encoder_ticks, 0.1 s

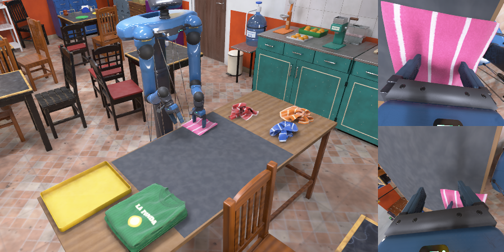R joints 13 -7 135 14 -99 -99, 448 -241 928, 49 14 -86, -87 -1 -50, 80. L joints -36 13 94 0 -108 128, 430 -41 815, 0 0 -100, -100 -3 0, 93. Torso joints 657. Base. Camera 1770 -1191 1981, -65 51 -56, 64 77 -3
2190,1963,3582,2211,917,921,80,1636,2200,3121,2050,824,3504,93,657,0,0,2048

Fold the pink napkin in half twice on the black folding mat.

2190,1963,3582,2211,917,921,80,1630,2191,3129,2049,825,3508,94,657,0,0,2048
